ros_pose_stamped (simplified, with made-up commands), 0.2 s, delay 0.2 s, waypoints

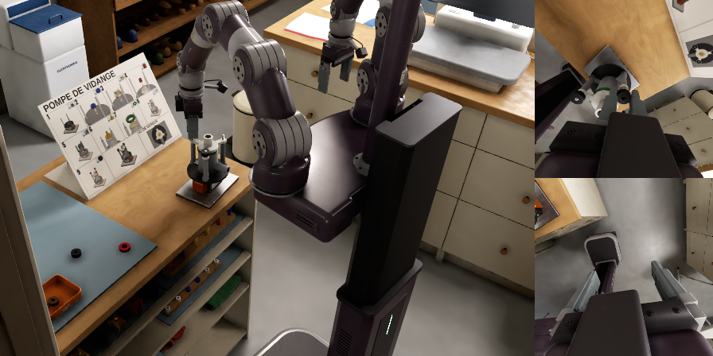R 278 -307 310, 0 0 -100, 0 -100 0, 94. L 504 44 185, 0 0 -100, 81 -59 0, 25. Base. Camera -576 998 1159, 50 -61 -62, -74 -67 6
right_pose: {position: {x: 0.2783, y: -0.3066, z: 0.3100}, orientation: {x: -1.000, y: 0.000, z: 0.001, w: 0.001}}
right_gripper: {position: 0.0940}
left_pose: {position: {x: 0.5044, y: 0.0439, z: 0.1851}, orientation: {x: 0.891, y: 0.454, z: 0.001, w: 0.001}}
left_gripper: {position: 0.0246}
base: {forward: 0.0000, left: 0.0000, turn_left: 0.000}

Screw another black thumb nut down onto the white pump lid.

right_pose: {position: {x: 0.2781, y: -0.3072, z: 0.3098}, orientation: {x: -1.000, y: 0.000, z: 0.000, w: 0.000}}
left_pose: {position: {x: 0.5044, y: 0.0430, z: 0.1740}, orientation: {x: 0.916, y: 0.401, z: 0.001, w: 0.001}}
left_gripper: {position: 0.0001}
base: {forward: 0.0002, left: -0.0006, turn_left: 0.000}
